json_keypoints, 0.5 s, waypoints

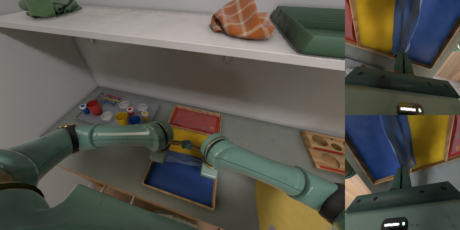R 344 -48 103, 20 0 -98, 98 0 20, 2. L 343 123 103, 19 0 -98, -98 0 -19, 2. Base. Head 17 49. Camera 126 23 616, 63 19 -75, 29 -96 0
{"right": {"points": [319.6, -47.9, 220.6, 332.8, -47.9, 100.8, 354.4, -48.0, 105.2]}, "left": {"points": [319.3, 122.2, 220.5, 331.9, 122.5, 100.7, 353.4, 122.5, 104.9]}, "base": [0.0, 0.0, 0.000], "head": [0.299, 0.850]}

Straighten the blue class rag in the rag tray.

{"right": {"points": [278.8, -49.1, 186.7, 284.8, -48.7, 66.4, 304.6, -48.8, 69.1]}, "left": {"points": [278.0, 122.6, 187.9, 283.6, 122.8, 67.6, 303.4, 122.8, 70.2]}, "base": [0.2, -0.1, 0.000], "head": [0.297, 0.849]}
